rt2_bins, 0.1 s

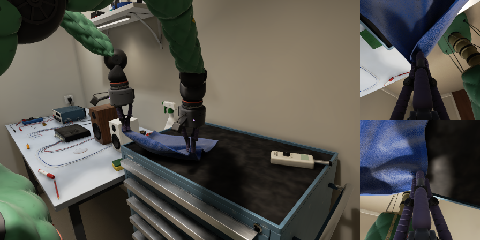R 608 -3 1026, 2 12 -99, 75 -66 -6, 7. L 501 229 1080, 1 1 -100, -9 -100 -1, 5. Camera 136 -477 1331, 64 71 -29, 73 -68 -7

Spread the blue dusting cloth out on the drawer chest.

0 123 124 148 126 130 119 241 127 126 143 128 128 128 255
